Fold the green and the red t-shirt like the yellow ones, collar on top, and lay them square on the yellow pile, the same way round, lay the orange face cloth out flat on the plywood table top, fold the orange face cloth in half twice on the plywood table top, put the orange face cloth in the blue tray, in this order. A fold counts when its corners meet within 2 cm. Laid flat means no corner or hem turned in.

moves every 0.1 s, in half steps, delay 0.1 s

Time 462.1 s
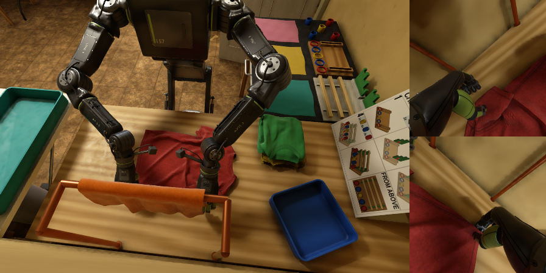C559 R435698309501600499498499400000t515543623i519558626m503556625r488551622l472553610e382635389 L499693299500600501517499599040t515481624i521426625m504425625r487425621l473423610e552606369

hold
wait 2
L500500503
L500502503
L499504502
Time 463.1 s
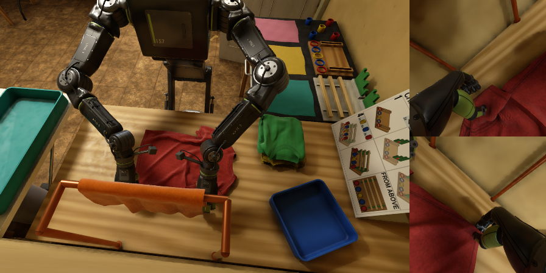C559 R435698309501600499498499400000t515543623i519558626m503556625r488551622l472553610e382635389 L499695299500600500517500599040t515481624i521426625m504425625r487425621l473423610e551608369

L499504502
L499504502
L499504502r500504500l500504500
Lt500494500i500503500m500502500r500506500l500506500
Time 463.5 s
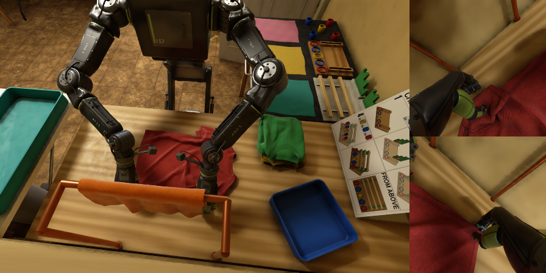C559 R435698309501600499498499400000t515543623i519558626m503556625r488551622l472553610e382635389 L499697299500600500517500599040t515481624i521426625m504425625r487425621l473423610e551609369

Lt500497500m500503500r500503500l500502500
Lt501492499i500504500r500503500l500503500
L499498502t500497500i500503500m500504500l500501500
L499500502t500496500m500501500r500504500l500504499
